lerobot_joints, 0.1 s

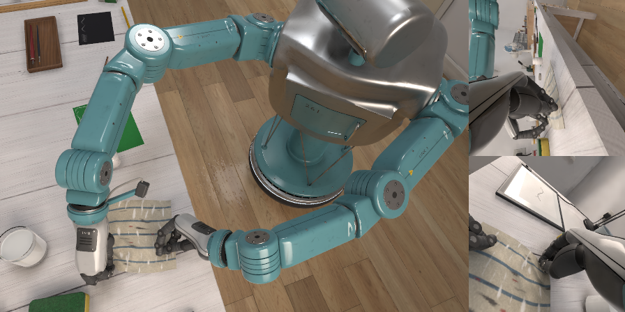R joints -45 143 67 58 110 -50 -3, 802 -291 765, 0 0 -100, 94 34 0, 0, tips 15 49 120, 21 53 124, 4 54 123. L joints 109 -15 -59 31 102 -55 -104, 730 -202 768, 52 -46 -72, 52 84 -16, 0, tips 14 -49 124, 23 -44 123, 4 -48 126. Torso joints 8. Camera 840 -50 1430, -49 -16 -86, -42 91 7
{"right_j1.pos": -44.8, "right_j2.pos": 143.2, "right_j3.pos": 66.7, "right_j4.pos": 57.9, "right_j5.pos": 110.4, "right_j6.pos": -49.7, "right_j7.pos": -3.0, "right_grip.pos": 0, "right_thumb_x.pos": 15.3, "right_thumb_y.pos": 48.6, "right_thumb_z.pos": 120.3, "right_index_x.pos": 20.7, "right_index_y.pos": 53.3, "right_index_z.pos": 123.5, "right_middle_x.pos": 3.9, "right_middle_y.pos": 53.8, "right_middle_z.pos": 123.2, "left_j1.pos": 109.3, "left_j2.pos": -15.5, "left_j3.pos": -58.6, "left_j4.pos": 31.1, "left_j5.pos": 102.1, "left_j6.pos": -55.0, "left_j7.pos": -103.6, "left_grip.pos": 0, "left_thumb_x.pos": 14.3, "left_thumb_y.pos": -49.4, "left_thumb_z.pos": 123.8, "left_index_x.pos": 23.5, "left_index_y.pos": -43.6, "left_index_z.pos": 123.3, "left_middle_x.pos": 4.1, "left_middle_y.pos": -48.4, "left_middle_z.pos": 126.4, "t1.pos": 8.1}

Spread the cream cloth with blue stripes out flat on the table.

{"right_j1.pos": -44.4, "right_j2.pos": 143.3, "right_j3.pos": 66.9, "right_j4.pos": 57.4, "right_j5.pos": 110.7, "right_j6.pos": -50.3, "right_j7.pos": -3.3, "right_grip.pos": 0, "right_thumb_x.pos": 16.8, "right_thumb_y.pos": 54.0, "right_thumb_z.pos": 118.3, "right_index_x.pos": 20.5, "right_index_y.pos": 47.4, "right_index_z.pos": 121.1, "right_middle_x.pos": 4.0, "right_middle_y.pos": 52.3, "right_middle_z.pos": 122.4, "left_j1.pos": 109.5, "left_j2.pos": -15.6, "left_j3.pos": -58.5, "left_j4.pos": 30.9, "left_j5.pos": 101.9, "left_j6.pos": -55.4, "left_j7.pos": -103.4, "left_grip.pos": 0, "left_thumb_x.pos": 16.9, "left_thumb_y.pos": -64.5, "left_thumb_z.pos": 117.3, "left_index_x.pos": 19.3, "left_index_y.pos": -36.2, "left_index_z.pos": 119.4, "left_middle_x.pos": 4.7, "left_middle_y.pos": -40.9, "left_middle_z.pos": 122.2, "t1.pos": 7.7}
